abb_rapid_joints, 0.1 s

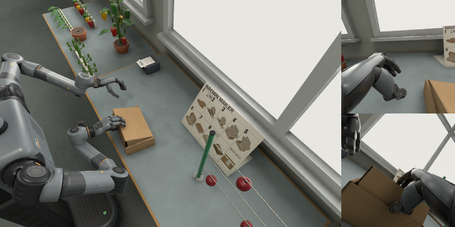R joints 53 24 -100 111 -30 -113 110, 454 44 916, 71 -10 -70, 69 -10 72, 49, tips 17 15 123, 27 80 125, 6 80 125, -15 80 121. L joints 13 86 -43 125 4 -33 123, 561 244 937, 35 -47 -81, -91 -39 -17, 47, tips 16 -15 123, 26 -79 125, 6 -79 125, -15 -79 121. Torso joints 648. Base. Camera 321 -650 1895, 34 50 -80, 84 -54 2
T_ROB_R: MoveAbsJ [52.6,23.6,-100.1,111.1,-30.2,-113.0,109.7], vmax, fine, tool0;
T_ROB_R: g_MoveTo 48.5;
T_ROB_R: Set_thumb [17.5,15.3,122.8];
T_ROB_R: Set_index [26.6,80.2,124.9];
T_ROB_R: Set_middle [5.6,80.4,124.9];
T_ROB_R: Set_ring [-15.5,79.5,121.3];
T_ROB_L: MoveAbsJ [12.7,85.7,-43.3,125.3,3.9,-32.9,123.0], vmax, fine, tool0;
T_ROB_L: g_MoveTo 46.9;
T_ROB_L: Set_thumb [16.4,-15.2,123.2];
T_ROB_L: Set_index [26.4,-78.7,124.8];
T_ROB_L: Set_middle [5.6,-78.6,124.8];
T_ROB_L: Set_ring [-15.4,-78.9,121.2];
Set_torso [648.3];
Set_base [0.0,0.0,0.0];

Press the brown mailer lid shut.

T_ROB_R: MoveAbsJ [48.7,24.6,-94.3,114.7,-27.1,-110.2,104.4], vmax, fine, tool0;
T_ROB_R: Set_thumb [17.0,13.8,123.4];
T_ROB_R: Set_index [26.5,78.7,125.1];
T_ROB_R: Set_middle [5.6,78.7,124.7];
T_ROB_R: Set_ring [-15.1,79.2,121.2];
T_ROB_L: MoveAbsJ [12.7,85.8,-43.3,125.4,4.1,-32.9,123.0], vmax, fine, tool0;
T_ROB_L: g_MoveTo 47.2;
T_ROB_L: Set_thumb [16.4,-15.0,123.2];
T_ROB_L: Set_index [26.6,-78.4,124.8];
T_ROB_L: Set_middle [5.6,-78.3,124.9];
T_ROB_L: Set_ring [-15.2,-79.0,121.2];
Set_torso [647.2];
Set_base [-0.1,0.0,0.0];
